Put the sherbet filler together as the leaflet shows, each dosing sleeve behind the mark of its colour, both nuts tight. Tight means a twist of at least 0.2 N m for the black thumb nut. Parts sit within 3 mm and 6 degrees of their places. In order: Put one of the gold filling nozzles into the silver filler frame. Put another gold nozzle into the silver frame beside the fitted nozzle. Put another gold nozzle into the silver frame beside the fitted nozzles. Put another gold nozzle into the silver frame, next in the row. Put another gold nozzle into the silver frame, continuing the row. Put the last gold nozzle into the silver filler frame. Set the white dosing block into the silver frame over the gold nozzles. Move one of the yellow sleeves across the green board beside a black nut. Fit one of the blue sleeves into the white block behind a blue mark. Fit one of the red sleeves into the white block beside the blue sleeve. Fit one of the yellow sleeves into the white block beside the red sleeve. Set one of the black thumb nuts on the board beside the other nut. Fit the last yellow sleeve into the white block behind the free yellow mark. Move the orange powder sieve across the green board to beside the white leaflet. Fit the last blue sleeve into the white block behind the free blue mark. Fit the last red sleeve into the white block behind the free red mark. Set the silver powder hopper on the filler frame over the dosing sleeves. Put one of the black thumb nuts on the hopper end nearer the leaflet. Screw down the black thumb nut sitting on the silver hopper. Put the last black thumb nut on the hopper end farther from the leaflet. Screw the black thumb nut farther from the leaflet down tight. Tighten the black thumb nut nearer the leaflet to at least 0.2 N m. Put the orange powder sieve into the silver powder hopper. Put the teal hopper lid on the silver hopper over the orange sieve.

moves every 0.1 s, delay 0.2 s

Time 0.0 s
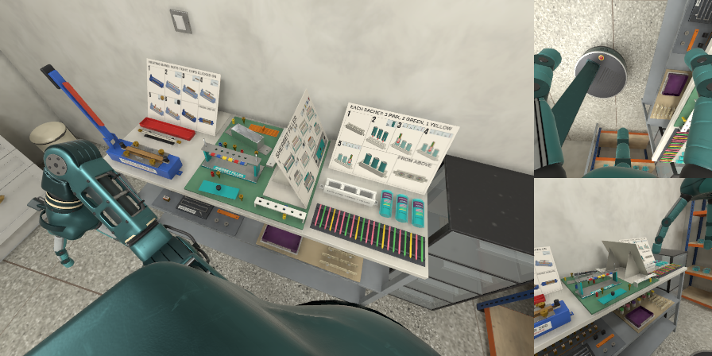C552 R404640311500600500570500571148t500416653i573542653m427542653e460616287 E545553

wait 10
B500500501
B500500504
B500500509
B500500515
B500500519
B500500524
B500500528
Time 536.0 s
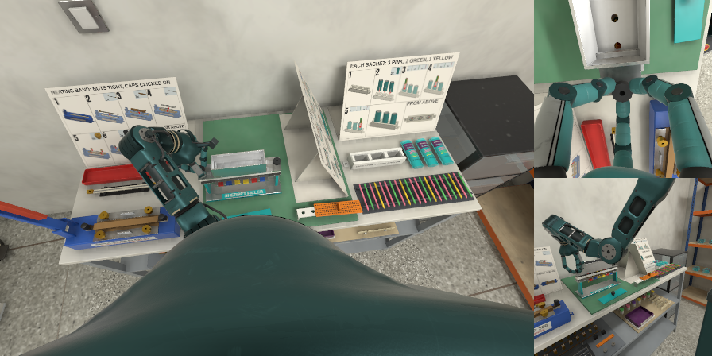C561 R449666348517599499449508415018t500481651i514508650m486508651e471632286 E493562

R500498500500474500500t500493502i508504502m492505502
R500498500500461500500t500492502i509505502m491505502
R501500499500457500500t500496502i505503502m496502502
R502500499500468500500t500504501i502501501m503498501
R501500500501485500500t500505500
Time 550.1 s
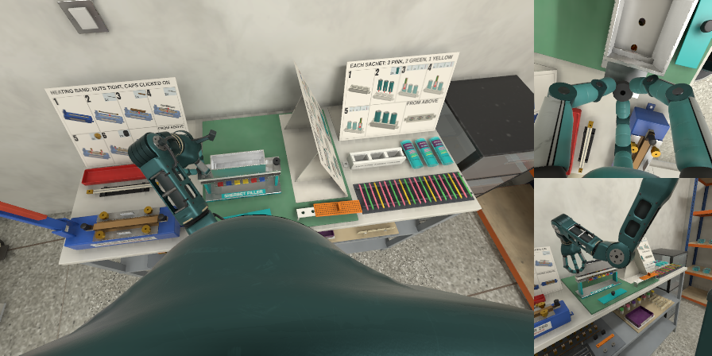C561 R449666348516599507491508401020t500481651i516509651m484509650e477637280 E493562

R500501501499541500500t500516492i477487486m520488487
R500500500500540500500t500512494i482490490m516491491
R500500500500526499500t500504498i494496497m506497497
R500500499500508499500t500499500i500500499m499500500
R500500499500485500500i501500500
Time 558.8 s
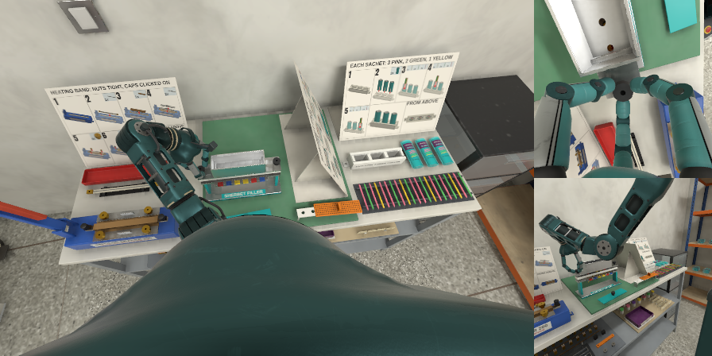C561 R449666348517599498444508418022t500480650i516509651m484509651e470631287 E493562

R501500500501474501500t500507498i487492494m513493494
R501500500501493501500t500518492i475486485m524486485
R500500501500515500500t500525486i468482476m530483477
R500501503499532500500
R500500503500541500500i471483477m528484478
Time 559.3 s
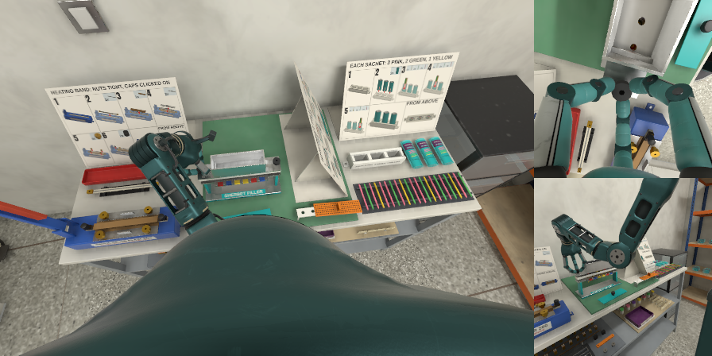C561 R449666348515599507490508401018t500480651i515508650m486508650e477637280 E493562

R501500503500540499500t500518491i477487485m521488486
R501500503500527499500t500506497i492495496m508495496
R501500502500510500500t500499500i501500500m500500501
R501499501500487500500t500498500m499501500
R502500500500468500500t500498500i501500499
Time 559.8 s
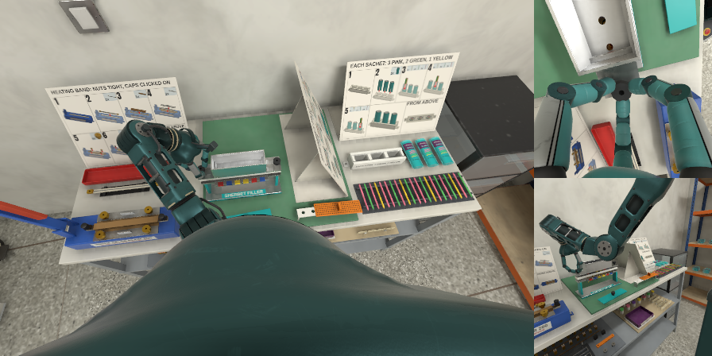C561 R449666348517599497439508421017t500481650i514508651m487508649e469630288 E493562

R501500500501459500500i500500499m499501499
R501500500501460500500i496498499m502499500
R501500499500474500500t500512495i483490491m516491492
R501501500500493500500t500522489i471483480m528484481
R500501501500516500500t500524487i469482476m531482476
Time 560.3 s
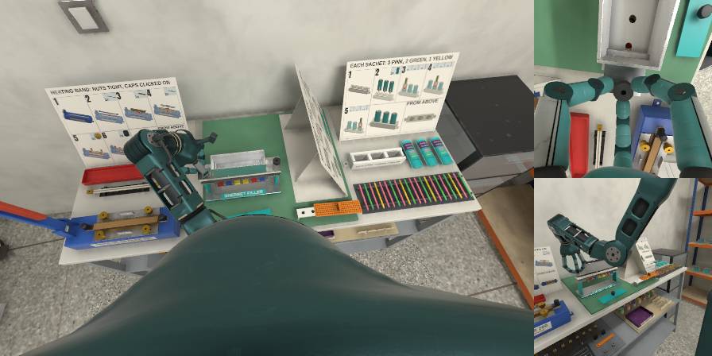C561 R449666348516599505483508402024t500478650i517510651m484509650e475636281 E493562

R500500501500532500500t500521488i469482476m530483477
R501501501500541500500t500518490i471483479m527485480
R501501501500540500500t500511495i480488488m518490489
R501500500500526499500t500504499i493496497m507496497
R501500500500508499500t500499500i501500500m500500501
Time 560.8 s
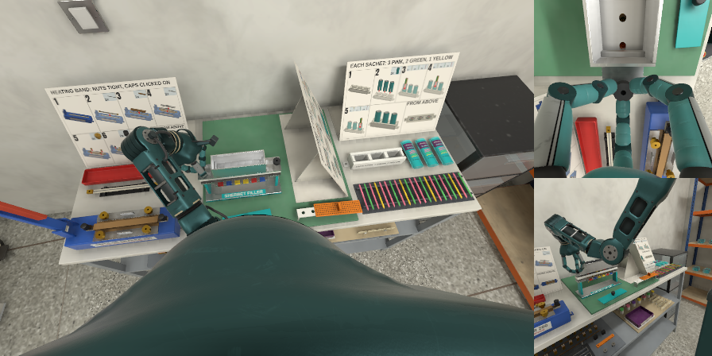C561 R449666348516599500456508410017t500483649i515509650m486508650e472633285 E493562

R501500499500485500500t500499500m499500500
R501500498500468500500t500498499i501501499m499501499
R501500498500458500500
R501500498500459500500t500498502i499499500m501499500
R500499499501473500500t500508498i487493494m513493494
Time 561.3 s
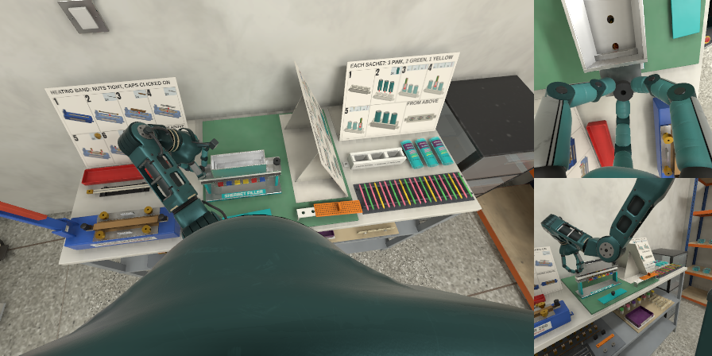C561 R450666348517599500454508411022t500480650i517510651m484509651e472633285 E493562

R499500500501492500500t500517493i476486486m524486486
R499501501500515500500t500521489i474485482m527485482
R499501502500532500500t500516492i480488487m521488487
R500501502500540500500t500518490i478487485m523487485
R500500502500539500500t500515492i482489488m519489488
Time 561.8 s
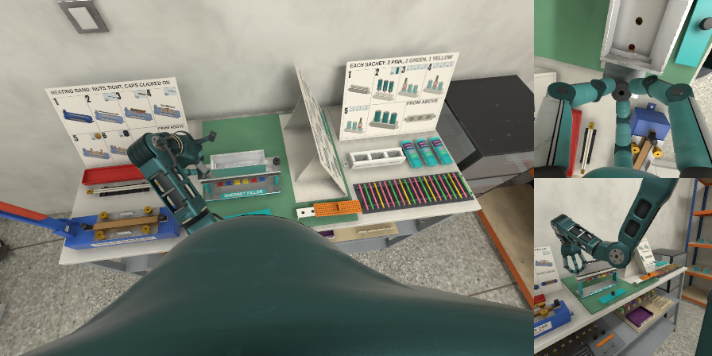C561 R449666348516599505483508402017t500481650i514508650m486508650e475636281 E493562

R501500502500527500500t500505498i493496497m507496497
R501500501500509500500t500499500i501500500m499500500
R501500500500486500500
R501500500500468500500t500498500i501501500m499501500
R501500500500458500500
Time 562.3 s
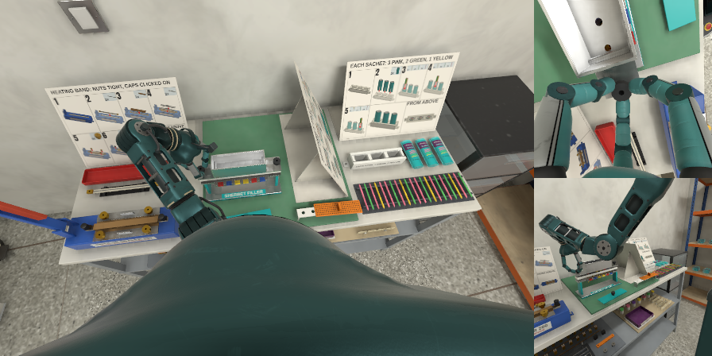C561 R449666348516599497438508422019t500480650i515509650m486508650e469630288 E493562

R501500500500460500500i499499500m501499500
R501500500500474500500t500511496i485491493m514492493
R501501500500493500500t500522489i473485482m527485482
R501501501500516500500t500524487i470483477m531482477
R500501501500532500500
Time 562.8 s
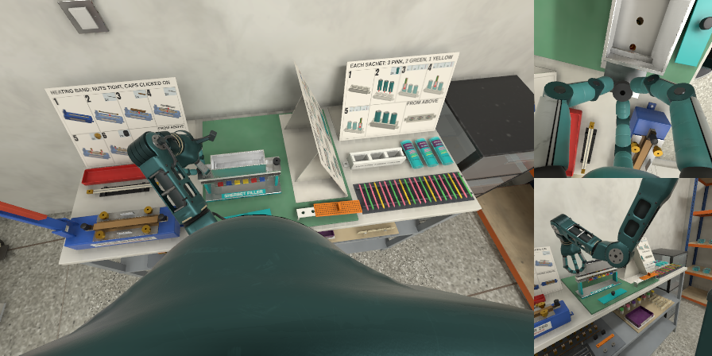C561 R449666348516599506490507401021t500479650i516509650m484509650e476637280 E493562

R501501501500541500500
R501500500500540499500t500516492i477487485m523487485
R501500500500526499500t500506498i491495496m508495496
R501500500500508499500t500499500i501500500m499500500
R501500499500486500500t500499500
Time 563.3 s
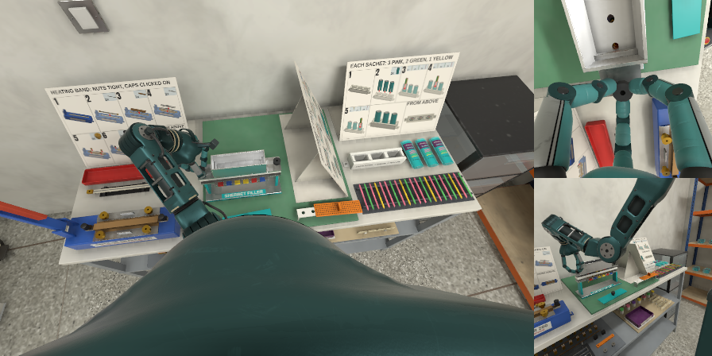C561 R449666348516599498444507417017t500482649i515508650m486508650e470631287 E493562

R501500498500468500500t500498500i501501500m499501500
R500500498500458500500
R500500499500459500500t500499501i498499500m502499500
R500499500501474501500t500511496i484491492m516491492
R500500500501493501500t500522489i472484481m527484481
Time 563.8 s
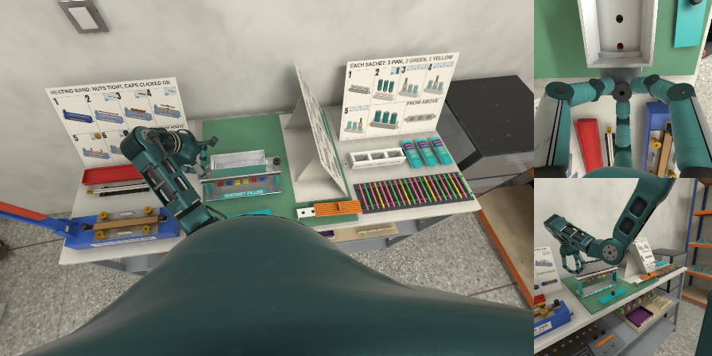C561 R449666348517599502469508405023t500479650i517510651m484510650e474635283 E493562

R500500501500515500500t500525486i470483477m530483477
R499500501499532500500
R499500502500541500500
R499500501500539499500i472484478
R499500501500526499500t500522487
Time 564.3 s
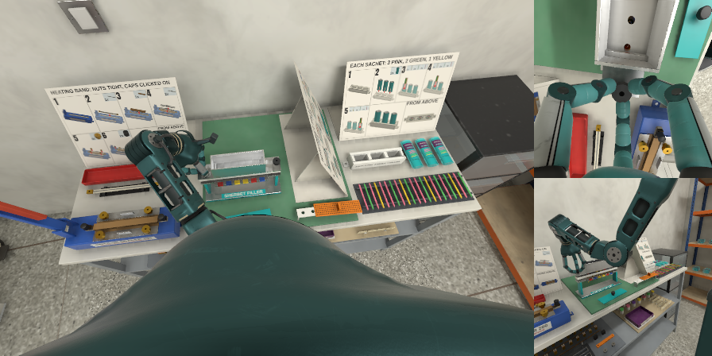C561 R449666348516599502470507405017t500482650i514508650m485508650e474635283 E493562

hold
hold
hold
Rt500512494i485491491m516491491
R500500501500498500500t500501500i499500500m501500500
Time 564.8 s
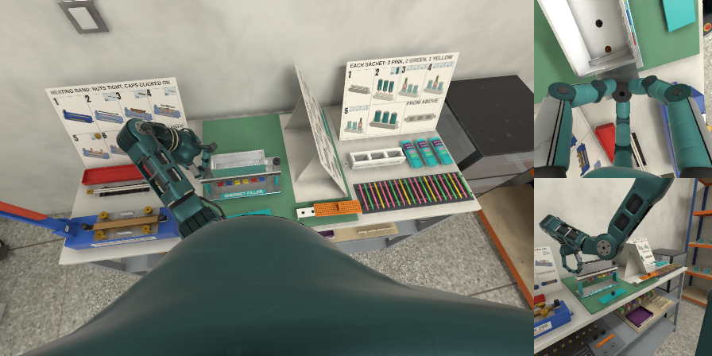C561 R449666348517599496437508423017t500482650i514508650m485508650e469630288 E493562

R499500501500484500500t500499500i501500500m499500500
R499500500500468500500t500499500i501500500m499501500
R500500499500459500500t500499499i500500499
R501500499501460500500t500500501i497498499m502499500
R501500500501474501500t500512496i483490491m516491492
R501500500500493501500t500522490i472484481m527484482
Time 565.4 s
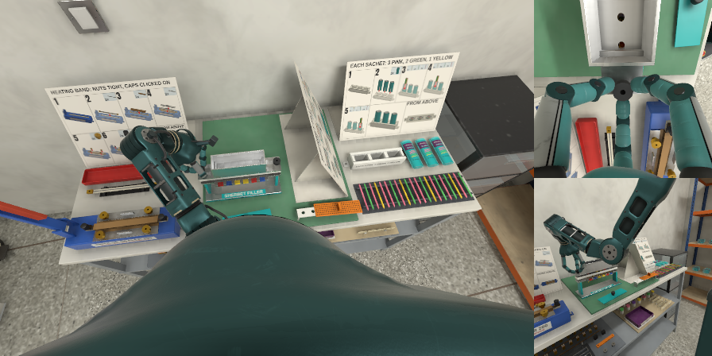C561 R449666348517599502469507405022t500479650i517510651m484509650e474635283 E493562

R501500502500516500500t500525486i469482477m529483478
R500500502500532499500
R500500503500541499500
R501500503500540500500t500518490i477487484m522487485
R501500502500527500500t500506497i492495496m508496496
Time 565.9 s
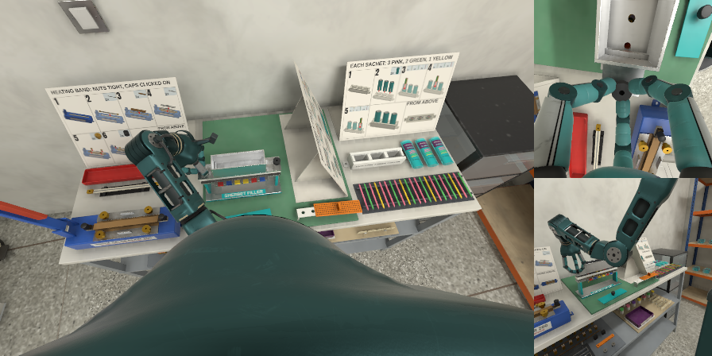C561 R449666348517599503471508405017t500481651i514508650m487508649e474635283 E493562

R501500501500510499500t500499500i501500500m499500500
R501499500500487499500t500499500m499501500
R502499499500469500500t500498500i501501500m499501500
R502500499500459501500t500498500m499501500
R502500499500460501500t500501500i497498499m502499500
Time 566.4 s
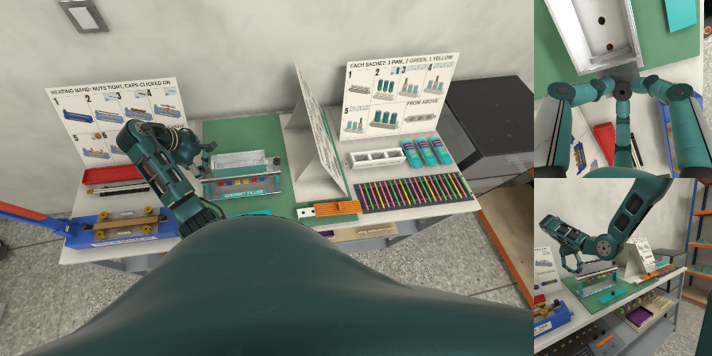C561 R449666348517599498444508418021t500480651i516509651m485509650e470631287 E493562

R501500500501475500500t500513495i483490491m516491492
R500500500500494500500t500523488i472484480m528484481
R500501500500515500500t500525486i470483477m531482476
R500501501500532500500t500521488i472484480m528484480
R500500501500540499500t500515493i479488487m520488487
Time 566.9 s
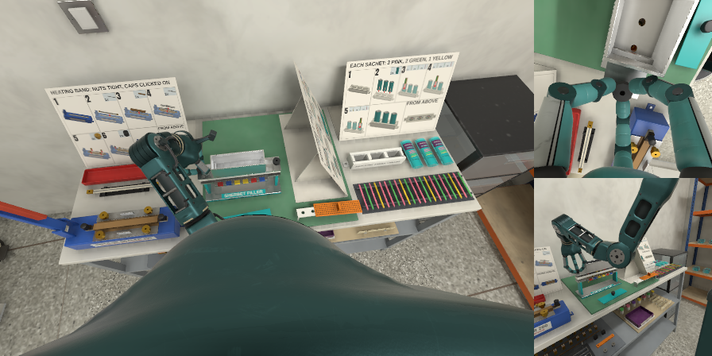C561 R449666348515599506490508401018t500481650i515508650m485509650e477637280 E493562

R500500500499539499500t500511495i483491491m516491491
R500500500500526499500t500504498i494497497m506497497
R501500500500509500500t500500499i500500499m499500500
R500500499500486500500t500499500i501500500
R500501498500467500500t500499500i501501500m499501500
